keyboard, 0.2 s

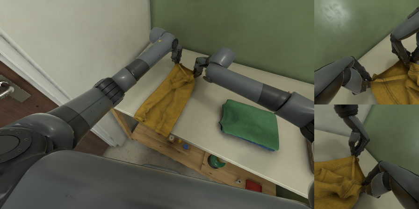R 222 490 526, -8 99 8, -3 -8 100, 0, tips 16 37 125, 24 51 125, 6 53 126, -13 48 121. L 120 483 623, 16 99 -3, -65 9 -75, 0, tips 15 -40 123, 24 -53 126, 6 -47 123, -13 -48 121. Base. Head 11 57. Camera 1331, 0 84 54, 100 0 0

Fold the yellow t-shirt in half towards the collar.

L> r1
